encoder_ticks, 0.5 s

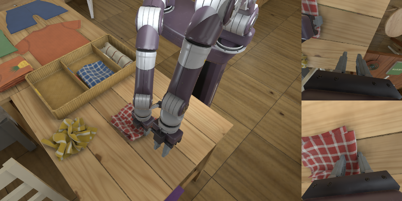R joints -37 81 3 65 -3 33 40, 451 101 13, 0 -4 -100, 0 100 -4, 39. L joints 9 36 33 87 -1 10 -9, 506 264 146, 24 4 -97, 0 100 4, 30. Torso joints 818. Base. Camera 743 462 831, -42 -44 -79, -72 69 -1
1622,2968,2079,2783,2008,2425,2508,39,2155,2454,2421,3043,2041,2159,1944,30,818,0,0,2048

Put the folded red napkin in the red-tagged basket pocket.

1629,2961,2086,2795,2004,2415,2505,22,2155,2454,2420,3043,2041,2159,1944,30,817,0,0,2048
